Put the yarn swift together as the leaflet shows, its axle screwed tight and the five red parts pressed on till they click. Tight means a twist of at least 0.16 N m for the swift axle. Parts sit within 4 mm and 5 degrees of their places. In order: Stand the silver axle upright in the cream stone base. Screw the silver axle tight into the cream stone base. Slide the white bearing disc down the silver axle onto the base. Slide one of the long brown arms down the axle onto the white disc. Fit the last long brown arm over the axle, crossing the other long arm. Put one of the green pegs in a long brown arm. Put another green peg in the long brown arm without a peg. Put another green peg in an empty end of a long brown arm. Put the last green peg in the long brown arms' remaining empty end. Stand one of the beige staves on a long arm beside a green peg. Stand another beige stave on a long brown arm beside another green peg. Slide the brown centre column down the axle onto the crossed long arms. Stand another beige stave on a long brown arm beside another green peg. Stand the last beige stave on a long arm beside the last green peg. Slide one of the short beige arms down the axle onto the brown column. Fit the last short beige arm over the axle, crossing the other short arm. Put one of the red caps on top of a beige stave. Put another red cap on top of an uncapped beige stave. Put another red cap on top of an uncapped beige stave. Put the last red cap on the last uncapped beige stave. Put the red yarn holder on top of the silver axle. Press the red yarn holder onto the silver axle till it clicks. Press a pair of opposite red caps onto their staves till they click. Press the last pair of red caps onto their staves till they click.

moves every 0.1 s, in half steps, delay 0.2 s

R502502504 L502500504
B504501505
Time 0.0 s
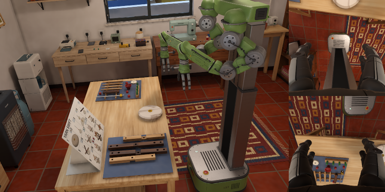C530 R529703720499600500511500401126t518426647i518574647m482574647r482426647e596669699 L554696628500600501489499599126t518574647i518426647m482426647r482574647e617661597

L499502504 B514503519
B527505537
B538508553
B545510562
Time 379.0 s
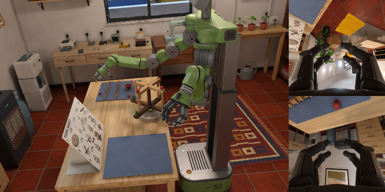C530 R385719717430568524468500405035t518475646i518526647m482525647r482475646e505684704 L518673482448569451568500427037t518526646i518474647m482474646r482526646e567687563

R502540501e498536486 L502538504e499536484
R502540501e496536485 L504540505e499538484
R500540503e496536485 L504540505e499540484
R500544503e498538486 L502542504e499540484
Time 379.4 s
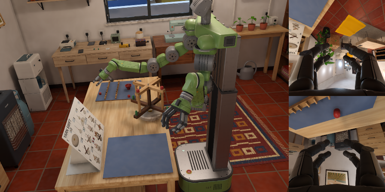C530 R385728717430568523468500405035t518475646i518526647m482525647r482475646e505692704 L518682482448569451568500427037t518526646i518474647m482474646r482526646e568696563

R500544503e498540486 L502542504e498540482
R502544501e498542486 L502542504e498542482
R502540501e498540486 L502540504e498542482
R503532502e498538486 L502532504e498534482
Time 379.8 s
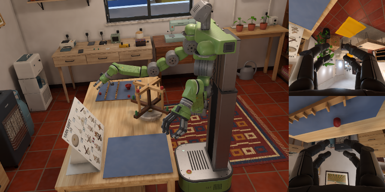C530 R385737717430568523468500405035t518475646i518526647m482525647r482475646e505701703 L518691482448569451568500427037t518526646i518474647m482474646r482526646e567705563

R502520504e497526488 L502518504e498522482
hold
hold
hold
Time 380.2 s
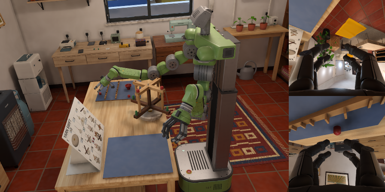C530 R385740718430568523468500405035t518475646i518526647m482525647r482475646e505707704 L518694482448569451568500427037t518526646i518474647m482474646r482526646e567709562

hold
hold
R503512500
R504524498498500499500
R504530498
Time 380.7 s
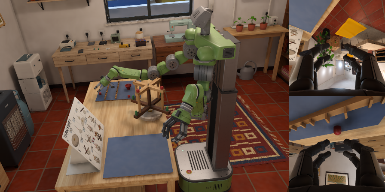C530 R385740718430568523468500405035t518475646i518526647m482525647r482475646e505707703 L518694482448569451568500427037t518526646i518474647m482474646r482526646e567709562

R502528501
R502528501
R502524501
hold
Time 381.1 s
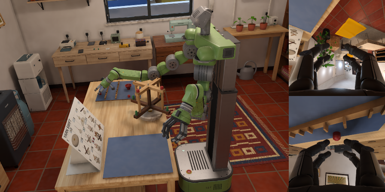C530 R385746717431568523468499405035t518475646i518526647m482525647r482475646e506708703 L518694482448569451568500427037t518526646i518474647m482474646r482526646e567709562

R500506503
hold
hold
Rt500502500i500497500m500497500r500502500
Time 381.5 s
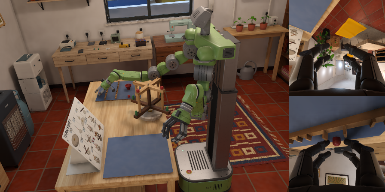C530 R385748717431568523468499405035t518475646i518526647m482525647r482475646e506708703 L518694482448569451568500427037t518526646i518474647m482474646r482526646e567709562

Rt500508500i500492500m500491500r500508500
Rt500512500i500488500m500488500r500511500
Rt500501499i500497499m500497499r500502499
Rt500505498i500492497m500491497r500508497
Rt500508497i500488495m500489495r500511496
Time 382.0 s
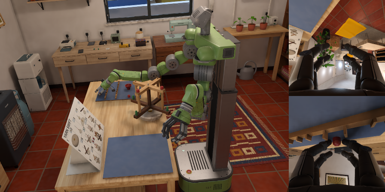C530 R385748717431568523468499405019t518483647i518518647m482517647r482483646e506708703 L518694482448569451568500427037t518526646i518474647m482474646r482526646e567709562

hold
Rt500507498i500490497m500494498
Ri500489497
Rr500501500
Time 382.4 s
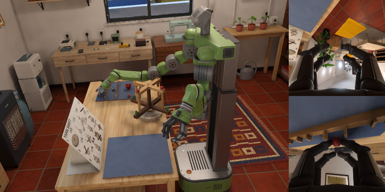C530 R385748717431568523468499405017t518484646i518516645m482507642r482492643e506708703 L518694482448569451568500427037t518526646i518474647m482474646r482526646e567709562

hold
R502500501
R503488502
R503476502
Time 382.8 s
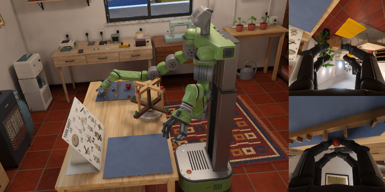C530 R385748717431568523468499405017t518483646i518516646m482506643r482492643e506708703 L518694482448569451568500427037t518526646i518474647m482474646r482526646e567709562

R502468504
R500468503
R500478503
hold
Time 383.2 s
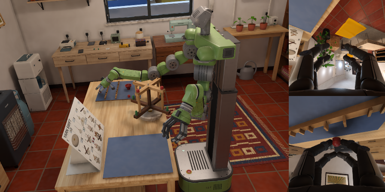C530 R385741717431568523468499405017t518483646i518516646m482506643r482492643e505708703 L518694482448569451568500427037t518526646i518474647m482474646r482526646e567709562

hold
hold
R502498501 L504498505
R502492501e498490486 L504492505e499492484
R500482503e498478486 L502480504e499480484
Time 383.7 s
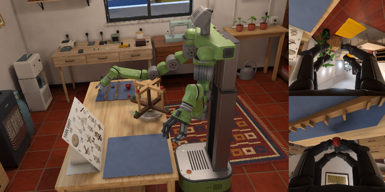C530 R385740717431568523468499405017t518483646i518516646m482506643r482492643e505707703 L518694482448569451568500427037t518526646i518474647m482474646r482526646e567709562

R502470504e499466487 L502468504e499468484
R502460504e499458487 L502460504e499460484
R503452502e498454486 L504452505e498454482
R502450501e498454486 L502450504e498452482
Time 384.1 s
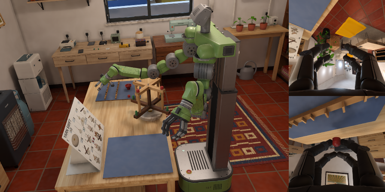C530 R385734717431568523468499405017t518483646i518516646m482506643r482492643e505702703 L518688482448569451568500427037t518526646i518474647m482474646r482526646e567703562

R500458503e498456486 L502456504e499456484
R500462503e498458486 L502462504e499460484
R500466503e499460484 L502462504e499462484
R502464501e499460484 L502462504e500464483
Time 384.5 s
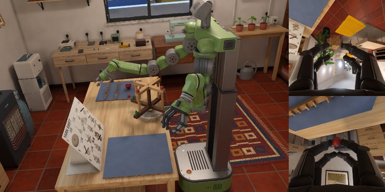C530 R385725717431568523468499405017t518483646i518516646m482506643r482492643e505693704 L518678482448569451568500427037t518526646i518474647m482474646r482526646e567694562

R503466502e499458484 L504462505e499464484
R502460501e499456484 L504458505e499458484
R500464503e499456484 L502464504e501460486
R500462503e499456484 L502462504e499460484
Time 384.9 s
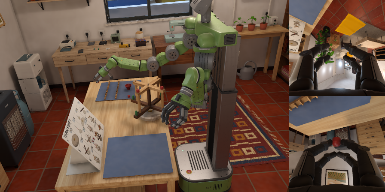C530 R385717717431568523468499405017t518483646i518516646m482506643r482492643e505685703 L518670482448569451568500427037t518526646i518474647m482474646r482526646e567686562

R502462504e499456484 L502460504e500460483
R502458504e499456484 L504456505e498458482
R503462502e499456484 L504460505e500460483
R502460501e499454484 L504460505e499458484
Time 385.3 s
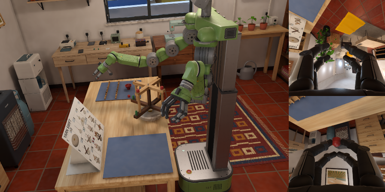C530 R385708717431568523468499405017t518483646i518516646m482506643r482492643e505677704 L518661482448569451568500427037t518526646i518474647m482474646r482526646e567678562

R500460503e497454483 L502460504e499456484
R500460503e497456483 L502460504e498458482
R502462504e499458484 L502462504e498460482
R502462501e499456484 L502460504e500460483
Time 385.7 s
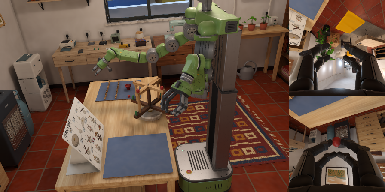C530 R385700717431568523468499405017t518483646i518516646m482506643r482492643e505668704 L518653482448569451568500427037t518526646i518474647m482474646r482526646e567669562

R502462501e499456484 L504460505e500458483
R502462501e497456483 L503460507e500460483
R502464504e499458484 L504462505e500460483
R502470504e499458484 L502468504e499464484
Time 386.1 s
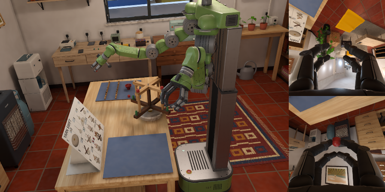C530 R385691717431568523468499405017t518483646i518516646m482506643r482492643e505659704 L518645482448569451568500427037t518526646i518474647m482474646r482526646e567661562

R502480504e500464483 L502478504e501472486
R500490503e500478483 L503490507
hold
hold
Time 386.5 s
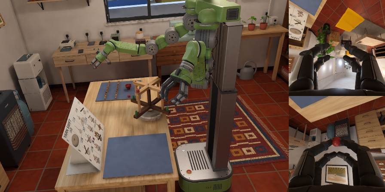C530 R385687717431568523468499405017t518483646i518516646m482506643r482492643e505653704 L518640482448569451568500427037t518526646i518474647m482474646r482526646e567655563

hold
hold
R520498490
R540498472500496500500
R563498454500492500500
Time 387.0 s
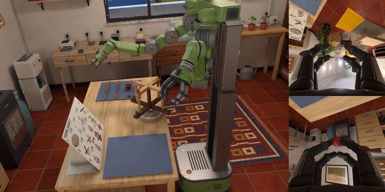C530 R385686717431568523468499405017t518483646i518516646m482506643r482492643e506655703 L518640482448569451568500427037t518526646i518474647m482474646r482526646e567655563

R579496438500488500500
R594496427500482500500t500508497i500491497
R604494424500478500500
R605492423500478500500
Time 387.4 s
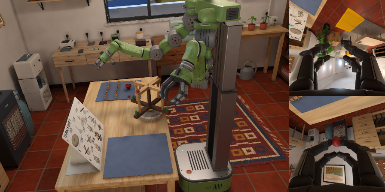C530 R401685703429568517476499403017t518483646i518516646m482506643r482492643e519669699 L518640482448569451568500427037t518526646i518474647m482474646r482526646e567655563

R600492422500478500500
R599490421501478498500
R599490421501478498500
R600486419500478497500 L502500504
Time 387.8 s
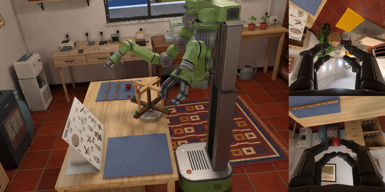C530 R420683688427567508490500401017t518484646i518516646m482506643r482492643e535680695 L518640482448569451568500427037t518526646i518474647m482474646r482526646e567655563

R600482419500480497500 L502500504
R600476419500480500500
R600474422500480500500
R599472424500482497500
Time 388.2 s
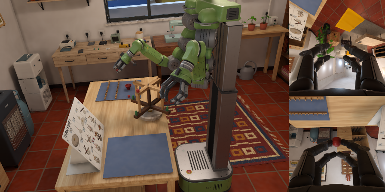C530 R440679671427568497504501400017t518484646i518516646m482506643r482492643e547685692 L518640482448569451568500427037t518526646i518474647m482474646r482526646e567655563

R598474425500482497500
R584488435501484498500
R568506450500486500500
R545530468498488499500
